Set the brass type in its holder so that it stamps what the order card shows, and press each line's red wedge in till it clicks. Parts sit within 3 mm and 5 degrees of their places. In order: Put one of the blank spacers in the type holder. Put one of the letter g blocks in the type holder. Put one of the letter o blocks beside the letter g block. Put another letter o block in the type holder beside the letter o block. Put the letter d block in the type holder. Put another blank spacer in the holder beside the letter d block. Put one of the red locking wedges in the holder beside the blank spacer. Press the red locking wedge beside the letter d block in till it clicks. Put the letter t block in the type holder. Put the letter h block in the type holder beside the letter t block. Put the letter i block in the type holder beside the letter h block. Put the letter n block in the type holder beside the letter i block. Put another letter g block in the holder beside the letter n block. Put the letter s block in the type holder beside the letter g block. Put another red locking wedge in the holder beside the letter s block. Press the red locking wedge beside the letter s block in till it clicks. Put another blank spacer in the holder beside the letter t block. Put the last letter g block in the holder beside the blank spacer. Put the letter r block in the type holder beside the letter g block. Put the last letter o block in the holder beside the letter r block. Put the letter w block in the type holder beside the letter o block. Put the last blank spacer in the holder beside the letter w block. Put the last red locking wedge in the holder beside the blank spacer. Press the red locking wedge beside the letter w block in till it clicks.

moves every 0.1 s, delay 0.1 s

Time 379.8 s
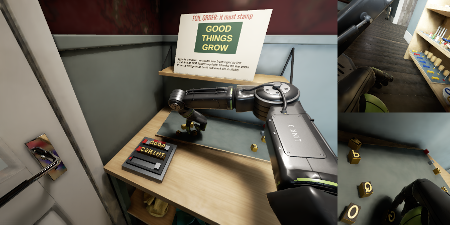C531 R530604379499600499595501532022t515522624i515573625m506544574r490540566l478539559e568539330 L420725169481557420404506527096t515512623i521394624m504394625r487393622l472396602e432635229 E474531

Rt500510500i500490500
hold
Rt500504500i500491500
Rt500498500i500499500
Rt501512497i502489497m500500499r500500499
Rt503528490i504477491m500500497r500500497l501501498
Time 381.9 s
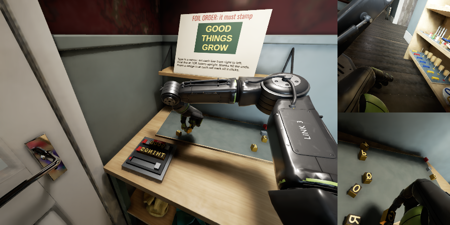C531 R517591366500600500585501553009t515530624i516564625m507545562r490543556l478542551e566531328 L420725169481557420404506527096t515512623i521394624m504394625r487393622l472396602e431635230 E474531

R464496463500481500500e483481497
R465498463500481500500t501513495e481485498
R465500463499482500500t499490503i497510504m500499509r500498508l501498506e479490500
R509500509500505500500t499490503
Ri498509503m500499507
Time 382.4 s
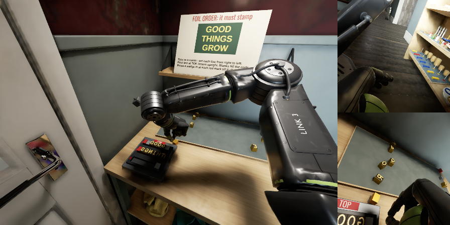C530 R504590354501600501571499570000t515536623i516558625m507544569r490541561l479540556e560526328 L421726169482557420404507527096t515512623i521394624m504394625r487393622l472396602e432635229 E474531

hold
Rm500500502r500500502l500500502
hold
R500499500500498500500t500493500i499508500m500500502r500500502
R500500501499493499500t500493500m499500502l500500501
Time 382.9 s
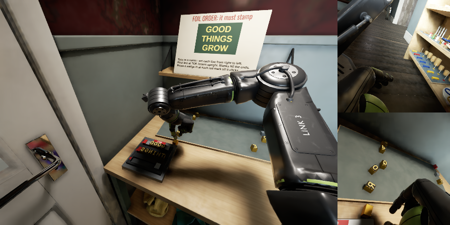C531 R507590357500600500574500567008t515530624i515563625m507544573r490541565l478540559e562527327 L421725169481557420404507527096t515512623i521394624m504394625r487393622l472396602e431635229 E474531

R500501502498487497500r500499501
R498502503496481496500i500502500m500500501l501499501
R498503504496474494500
R497503504496468493500e510501497
R497503504496464491500e512500496
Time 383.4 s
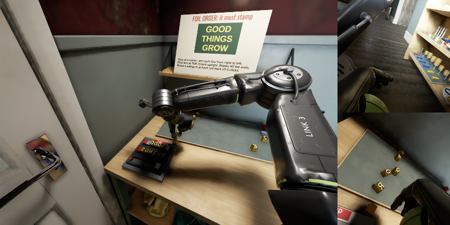C531 R507592359510599495542500591017t515525624i515569625m507544574r490540566l479539560e566528327 L420725168481556420404507527096t515512623i521394624m504394625r487393622l472396602e431635229 E474531

R496501504497463490500e513501496
R496500504499462490500e514502496
R497499503501462490500e517503495
R497499503502462490500
R498501502503463491500
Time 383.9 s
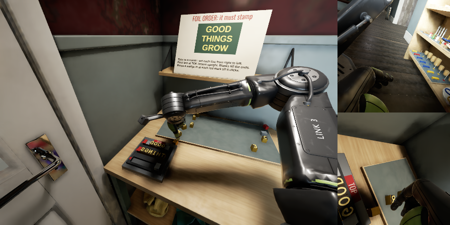C531 R505592361529595508473500596017t515525624i515569625m507544574r490540566l479539560e574529324 L420725168481556420404507527096t515512623i521394624m504394625r487393622l472396602e431635229 E474531

R498502501504464491500e521507493
R498504501505467492500
R499505501505471494500
R500509501504476496500
R500511502504482497500 L500499499
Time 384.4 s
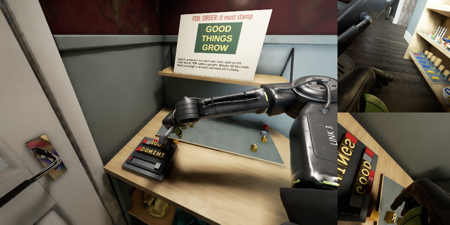C531 R505595363530589533425500566017t515525624i515569625m507544574r490540566l479539560e584534321 L420725169481557420404506527096t515512623i521394624m504394625r487393622l472396602e431635230 E474531

R500513501503488498500e508515500
R499512500501493499500e507513501
R499507500500496500500
hold
hold
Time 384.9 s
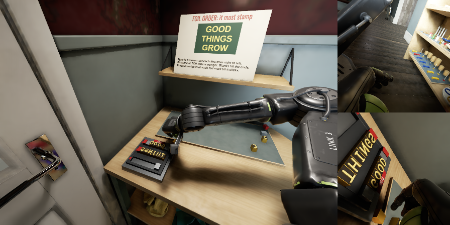C531 R505600363527588540417500555017t515525624i515569625m507544574r490540566l479539560e586539321 L420725168481556420404506527096t515512623i521394624m504394625r487393622l472396602e431635229 E474531

R499508500500501500500
R499516500500502500500
R499517500
R500513500
R500507499
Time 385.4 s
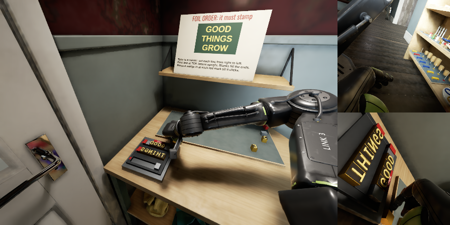C531 R504607363527588539418500557017t515525624i515569625m507544574r490540566l479539560e585542323 L420725168481557420404506527096t515512623i521394624m504394625r487393622l472396602e431635229 E474531

hold
hold
hold
Rt500510500i500490500
Rt501509498i501492498m500500499r500500499l500500499
Rt500504500i500496500m499500500r501500500l500501500
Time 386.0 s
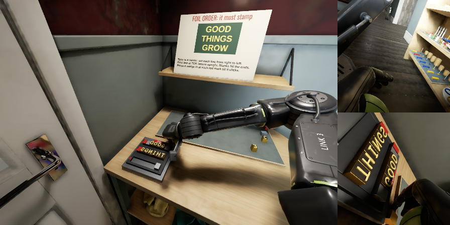C531 R504607363527588539418500557007t515531624i515563625m507544574r490540566l479539560e585542323 L420725168481557420404506527096t515512623i521394624m504394625r487393622l472396602e431635229 E474531

Rt500499500i500499500
Rt501513497i502486496m500500499r500500499l500500499
Rt503527489i505472488m500500497r500500497l500500497
Rt504534484i507467483
Rm500500497r500500497l501501497
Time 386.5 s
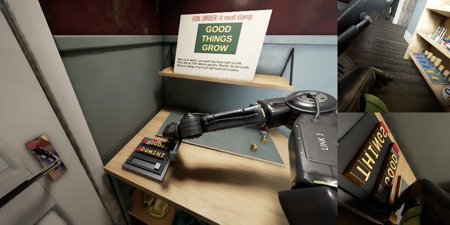C531 R505607363527588539418500557003t515533623i516560625m506544572r490540563l479539557e585542323 L420725168481557420404506527096t515512623i521394624m504394625r487393622l472396602e431635229 E474531

Rt504533484i507467482m500500497r500500497l501501498
Ri507467483m500500497l501501498
Rt504531485i507468484m500500497r500500497l500500498
Rt504529486i506470485m500500497l500500498
Rt503527488i505472486m500500497r500500497l500500498
Rt503525490i505474488m500500497l500501498
Rt502524491i504475489m500500497r499501498
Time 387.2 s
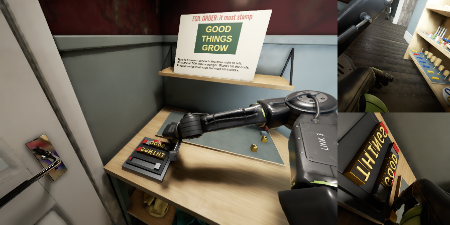C531 R504607363527588539418500557003t515534623i517560625m506544566r491540558l479541553e585542323 L420725168481557420404506527096t515512623i521394624m504394625r487393622l472396602e431635229 E474531

R500500500t503523491l500501499
Rt503523491i504476490m500501498r499501499l500501499
Rt503522491i503477490r500502499
hold
hold
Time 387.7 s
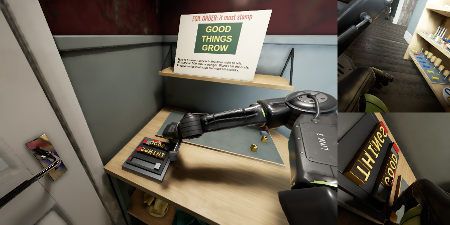C531 R505607363527588539418500557004t515533623i515560625m506545563r490542556l478542551e585542323 L420725168481557420404506527096t515512623i521394624m504394625r487393622l472396602e431635229 E474531

R500490500
R501480501499500501500t503523491i505476490r500501499
R505475503495502504500
R509477505490503507500
R512481506487503509500
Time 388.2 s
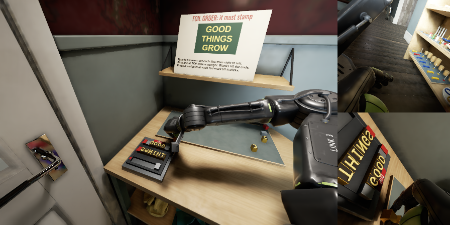C531 R507599364523592531419500559004t515533623i515560625m506545563r490543556l478542551e590541320 L421725168481557420404506527096t515512623i521394624m504394625r487393622l472396602e431635229 E474531

R512484507486503510500
R512488507486504511500e513503490
R512492507486504511500e512504491
R513494507486504511500
R513495507486503511500
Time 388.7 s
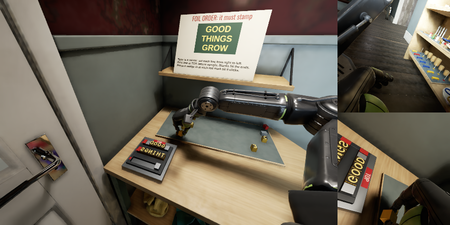C531 R513594367505600505423500564004t515533623i515560625m506545563r490543556l478542551e597544314 L420725168481557420404506527096t515512623i521394624m504394625r487393622l472396602e431635229 E474531

R514498506486503511500
R514499506487504512500
R513500506487504512500t503522491i505477490
R513500506487504512500
R513502507487504512500
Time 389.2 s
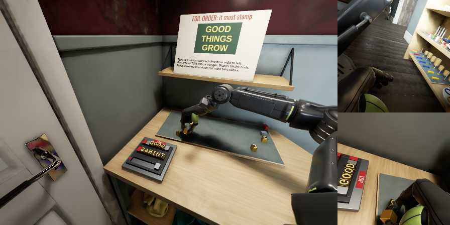C531 R519594370482596481427500569004t515533623i515560625m506545563r490543556l478542551e601549311 L420725168481556420404506527096t515512623i521394624m504394625r487393622l472396602e431635229 E474531

R513504507488503512500
R512505506488503512500
R512506506488504512500
R512508506488504512500
R512511505489503512500
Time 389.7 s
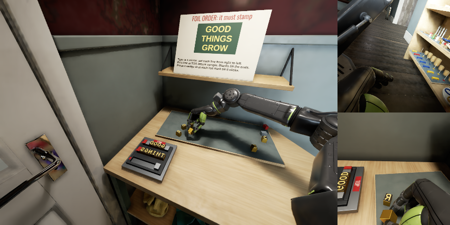C531 R526596373459583462432500573004t515533623i516560625m506545563r490543556l478542551e602554311 L420725168481557420404506527096t515512623i521394624m504394625r487393622l472396602e431635229 E474531

R509512504492503509500
R505511503495502506500
R502506501
hold
hold
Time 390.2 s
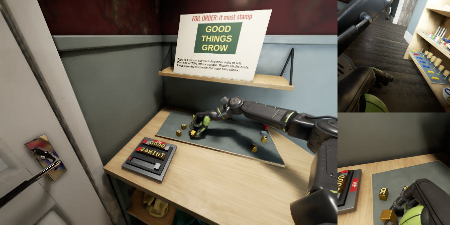C531 R528601374450575457434500575004t515533623i516560625m506545563r490543556l478542551e602556311 L420725168481557420404506527096t515512623i521394624m504394625r487393622l472396602e431635229 E474531

hold
hold
R499499499499500500500
R498499499
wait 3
R500503499
R500507499
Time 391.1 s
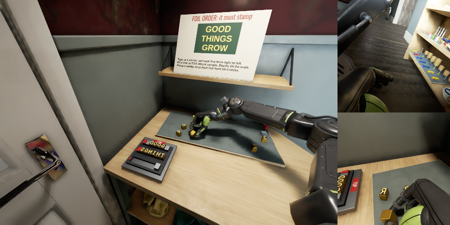C531 R528601374450575456434501575004t515533623i516560625m506545563r490543556l478542551e601556312 L420725168481556420404506527096t515512623i521394624m504394625r487393622l472396602e431635229 E474531

R499507499
R499505500
R498504499e498497501
R499503499
R499502499t503524490i504476489
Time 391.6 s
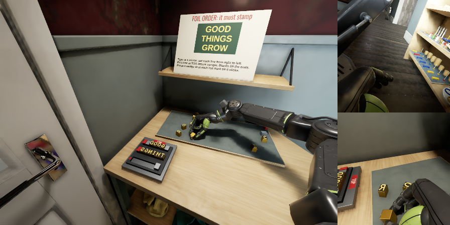C531 R528604374450575456434500575004t515533623i516560625m506545563r490543556l478542551e601556312 L420725168481557420404506527096t515512623i521394624m504394625r487393622l472396602e431635229 E474531

hold
Rt503525490i504474488
R499501499
Rt502519493i502479491
R499500499t500507498i501493498
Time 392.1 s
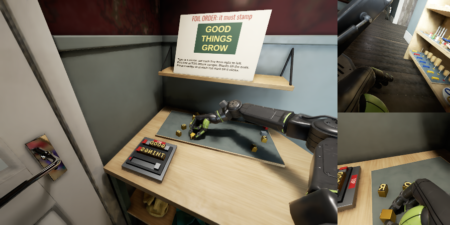C531 R528605374450575456434500575004t516533623i517560625m506545563r490543556l478542551e601556312 L420725168481557420404506527096t515512623i521394624m504394625r487393622l472396602e431635229 E474531

Rt500499500i501501500
R499498499t500497500i500503500
R499496499t500495500i500505500
R500488500501500500500t500492500i499507500m500499505r500498504l501498502
R499479500502500498500t500494501i498506500m500499506r500499503l500499502
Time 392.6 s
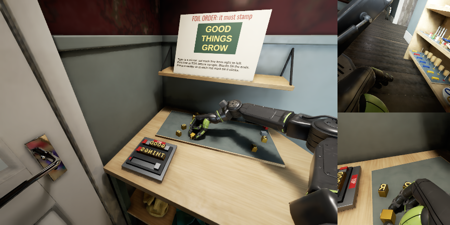C531 R528604374450575456434501575011t516529624i518565625m506545563r490543556l478542551e601556312 L420725168481556420404506527096t515512623i521394624m504394625r487393622l472396602e431635229 E474531

R497474498508500490500i498503500m500500506r500498507l501498506
R495474496516500482500m500500506r500499504l500499503
R494480494522500475500i499500500m500499505
R494487493525500471500r500500502l500499503
R493493494527500469500t499500500m500500502
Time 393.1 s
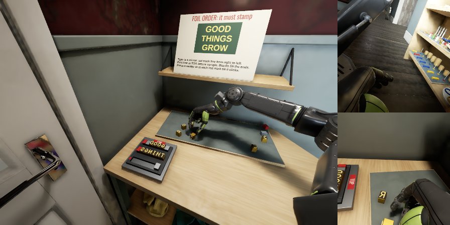C531 R527593373475594478434501575017t516524625i516569625m506543573r490540562l478540556e604551308 L420725168481557420404506527096t515512623i521394624m504394625r487393622l472396602e431635229 E474531

R493497495528500468500r500500502e494485504
R493499495528499469500r500500502l500500502e489483508
R493501494527499470500m500500501
R493504495525500472500r500500502
R494505496523500474500
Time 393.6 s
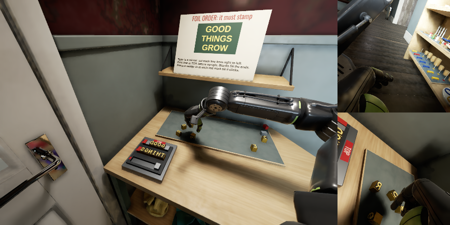C531 R526593372530592526434500575017t515524625i515569625m506543574r490540565l478539560e597543313 L420725168481557420404506527096t515512623i521394624m504394625r487393622l472396602e431635230 E474531

R494506497519500479500
R495507497515500483500e477501518
R497508498511500487500e483503514
R499509499507500492500
R499505499504500496500
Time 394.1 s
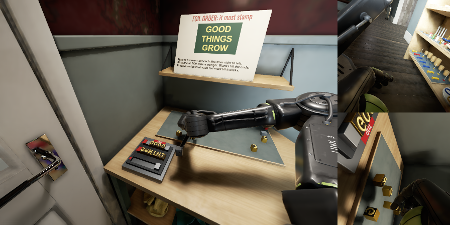C531 R525597371557566549434500575017t515524625i515569625m506543574r490540566l478539560e587542321 L420725168481556420404506527096t515512623i521394624m504394625r487393622l472396602e431635229 E474531

hold
hold
hold
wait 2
R501499500
hold
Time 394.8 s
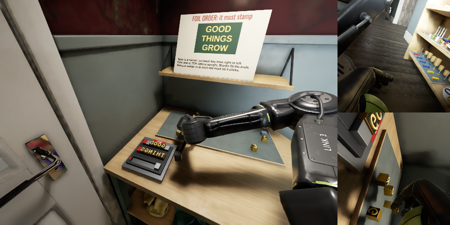C531 R525597371558564551434500575017t515524625i515569625m506543574r490540566l478539560e587542322 L420725168481557420404506527096t515512623i521394624m504394625r487393622l472396602e431635229 E474531

R500500500
hold
hold
R500508500500497500500e505509499
R501517500500494500500e508518498
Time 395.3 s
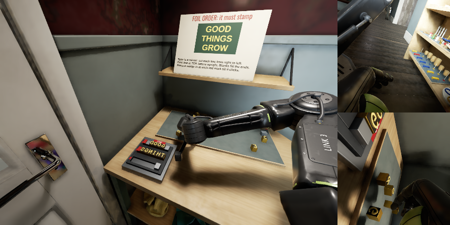C531 R525598372558564551434500575017t515524625i515569625m506543574r490540566l478539560e588544322 L420725168481557420404506527096t515512623i521394624m504394625r487393622l472396602e431635229 E474531

R501517500500495500500
R501512499
R500506499
hold
hold
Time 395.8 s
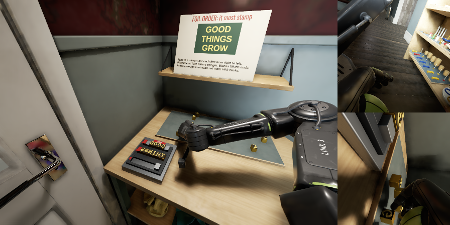C531 R526605372555564554430500571017t515524625i515569625m506543574r490540566l478539560e589548321 L420725168481556420404506527096t515512623i521394624m504394625r487393622l472396602e431635229 E474531

Rt501507500i500495500
Rt501504499i500496499
Rt501516496i501486496m500500498r500500498l501501498
Rt500504500i500496500m499500500r499500500l501500500
Rt499501501i499502501
Rt500507498i501493498m500500499r500500499l500500499
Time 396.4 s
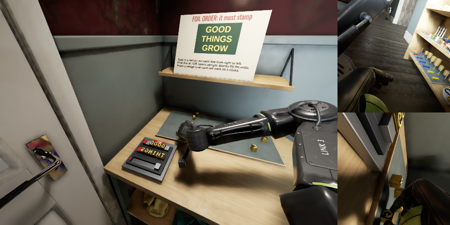C531 R526605372555564554430500571006t515532624i515563625m506543573r490540566l479539559e589548321 L420725168481557420404506527096t515512623i521394624m504394625r487393622l472396602e431635229 E474531

Rt503522491i504479491m501500497r500500497l500500497
Rt504532484i506469484
Ri505470485m500500497r500500497l501500497
Rt503530486i505469485m500500497r500500497
Rt504530486m500500497l501501498
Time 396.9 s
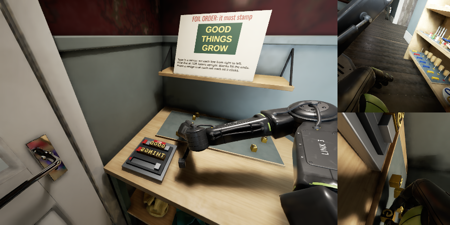C531 R526605372555564554430500571002t515535623i517562624m507543570r490540562l479539556e589548321 L420725168481557420404506527096t515512623i521394624m504394625r487393622l472396602e431635229 E474531

Rm500500497r500500497l500500498
Rt504530485m500500497l500500498
R499498500
R499490500m500500497r500501498l500501498
R500482501499500500500
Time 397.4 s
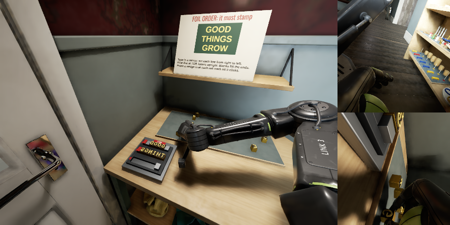C531 R526604372555564554430500571002t515535623i516562624m507543565r490540559l479540553e589548321 L420725168481556420404506527096t515512623i521394624m504394625r487393622l472396602e431635229 E474531

R502479501495500505500
R503479501490501510500m500501499r500501498l500501499
R504483501487501513500
R504487501487500514500
R505491501487501514500m500501499r499502499l500501499
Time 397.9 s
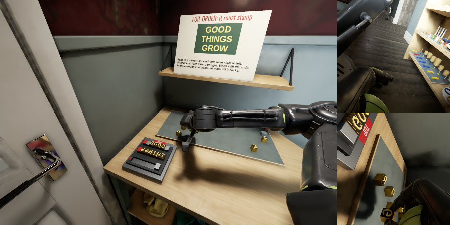C531 R527595372542581541430500572003t515535623i516562624m507544563r490542556l478541551e597547315 L420725168481557420404506527096t515512623i521394624m504394625r487393622l472396602e431635229 E474531

R505493501487501513500
R505495501487501513500
R505496502487501514500
R504496502487501514500
R505497501488501514500
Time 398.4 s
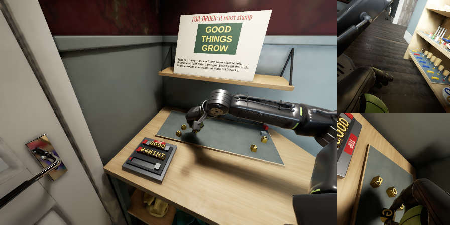C531 R529594372520596518432500573003t515535623i516562624m507545562r490543556l478542550e603550309 L420725168481557420404506527096t515512623i521394624m504394625r487393622l472396602e431635229 E474531

R505498501488501514500
R506500502487501513500
R505500502487501513500
R505500501487501514500
R505502501488501514500
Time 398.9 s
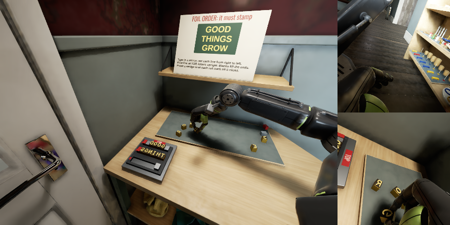C531 R531594372495600495433500574003t515535623i516562624m507545562r490543556l478542550e606553306 L420725168481556420404506527096t515512623i521394624m504394625r487393622l472396602e431635229 E474531

R505504502488501514500
R504504502488500514500
R505506501487500514500
R505509501487501513500
R505512501489501512500
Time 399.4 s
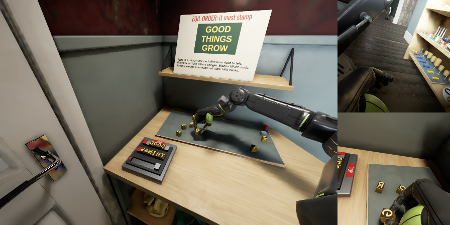C531 R533597372470591473434500575003t515535623i516562624m507545562r490543556l478542550e607555305 L420725168481557420404506527096t515512623i521394624m504394625r487393622l472396602e431635229 E474531

R503512500492501509500
R502511500495501506500
R500506500
Rt505530485
R499499499
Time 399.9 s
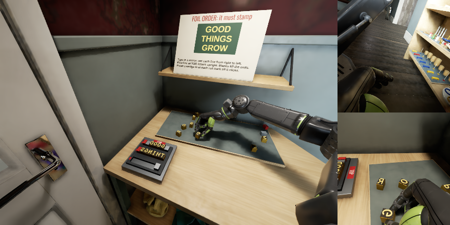C531 R534601372460585466434500575003t515535623i516562624m507545562r490543556l478542550e606557306 L420725168481557420404506527096t515512623i521394624m504394625r487393622l472396602e431635229 E474531

hold
hold
hold
R498499499
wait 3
R499503499
R499508499
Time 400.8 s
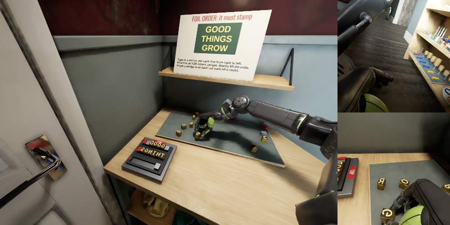C531 R534602372461585466434500576003t515535623i516562624m507545562r490543556l478542550e606557306 L420725168481557420404506527096t515512623i521394624m504394625r487393622l472396602e431635229 E474531

R499508500
R499504500
R499502500
R499502499
Re498496500
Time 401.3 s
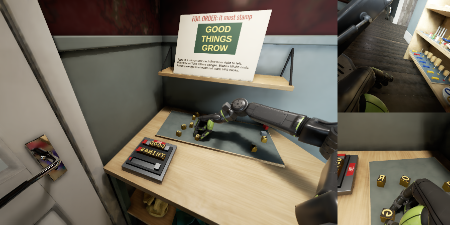C531 R534605372460585466434500576003t515535623i516562624m507545562r490543556l478542550e606558306 L420725168481557420404506527096t515512623i521394624m504394625r487393622l472396602e431635229 E474531

hold
R499500500
hold
Rt504523490i504475489
Rt501508497i501491497
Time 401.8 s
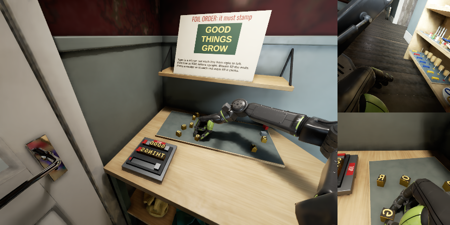C531 R534605372460585466434500576003t516535623i516562624m507545562r490543556l478542550e606557306 L420725168481556420404506527096t515512623i521394624m504394625r487393622l472396602e431635228 E474531

R499499500t500499500i500501500
R499498500t499497500i499503500
R499495499t500496500i500505500
R499488499t500488501i500510501m500499505r500498504l501498503
R499480500500501499500i499508501m500498507r500499504l500499503
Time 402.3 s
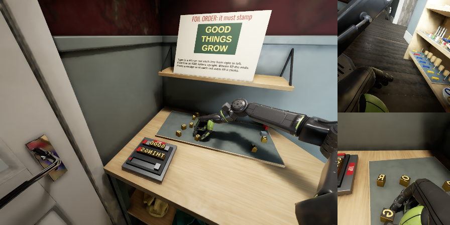C531 R534604372461585466434500575010t516531623i516566624m507545563r490543556l478542551e606556306 L420725168481556420404506527096t515512623i521394624m504394625r487393622l472396602e431635228 E474531

R499476499502509496500t499493501i499503501m500499508r500498507l501498506
R498476497505519492500i499500500m499500506r500500504l500499503
R498481496507526489500m499500505r500500504l501498503
R497487495506529487500m500500502r500500502l501499503
R496493496505532485500m500500502r500500502
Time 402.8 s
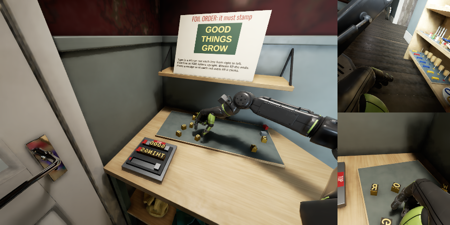C530 R534594371465592483459501591021t515522624i515572625m506543573r490541563l478539557e611557300 L420725168481557420404506527096t515512623i521394624m504394625r487393622l472396602e431635228 E474531

R495496498504534483500r500500502
R495497500502535483500l500500501
R496498500500535483500r500499501e471475532
R496499500497535483500e461471537
R496500500495535483500e454469537
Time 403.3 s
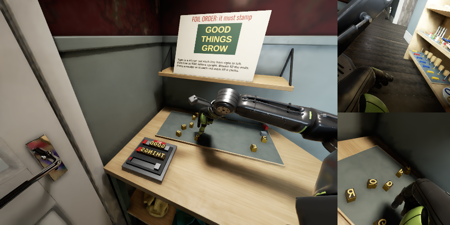C531 R533593371489599502521501598021t515522624i515572625m506543574r490541566l479539559e600547312 L420725168481557420404506527096t515512623i521394624m504394625r487393622l472396602e431635229 E474531

R496503500493532484500
R497504501493528486500
R498506500493524489500
R499507499493519492500
R499508499494514495500
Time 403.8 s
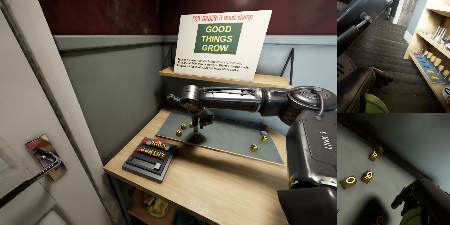C531 R533595371511599490567500574021t515522624i515572625m506543574r490540566l479539559e579539325 L421725168481557420404506527096t515512623i521394624m504394625r487393622l472396602e431635229 E474531

R499508499496509496500
R500505499498505498500
R500502499
hold
hold
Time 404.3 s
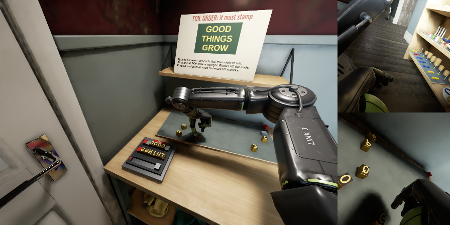C531 R533598371514598483576500565021t515522624i515572625m506543574r490540566l479539559e575540327 L420725168481556420404506527096t515512623i521394624m504394625r487393622l472396602e431635229 E474531

R499506500
R498513500
R498514500
R499510500
R499505500
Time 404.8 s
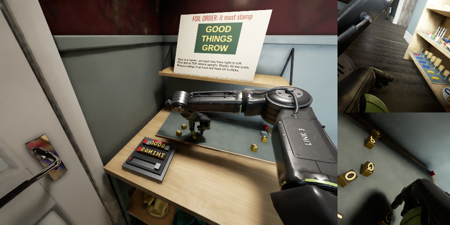C531 R532603371514598483576500565021t515522624i515572625m506543574r490540566l479539559e574542328 L420725168481556420404506527096t515512623i521394624m504394625r487393622l472396602e431635229 E474531

hold
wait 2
Rt500505500i500490500
hold
Rt500505500i500495500
Rt500504500i500499500
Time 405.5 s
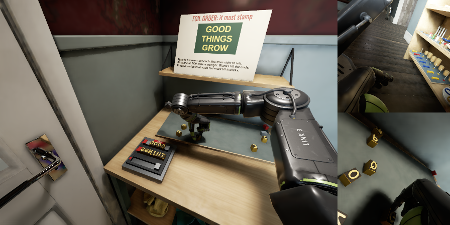C531 R532604371514598483576500566013t515526624i515564626m506543574r490540566l479539559e574542328 L420725168481556420404506527096t515512623i521394624m504394625r487393622l472396602e431635229 E474531

Rt500501500
Rt501512497i502485496m500500499r500500499l500501499
Rt503525491i505473489m500500497r500500497l501501498
Rt503532486i506467484l501501497
Rt503529488i505471487m500500497r500500497
Rt503528489m500500497r500500497l501500498
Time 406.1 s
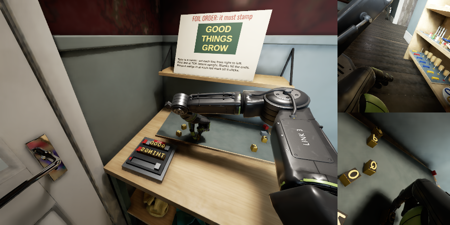C531 R532604371514598483576500565008t515530624i517562625m506544571r490540563l479540557e574542328 L420725168481556420404506527096t515512623i521394624m504394625r487393622l472396602e431635229 E474531

Rt504526490i504473488m500500497l500500498
Rt504523492i505476490m500500497r500500497l500500498
Rt503521493i504479492m500500497l500500498
R500494499t502517495i502481494m500500497r500501497l500501498
R500486499t503516495i499482493m500500497l500501498
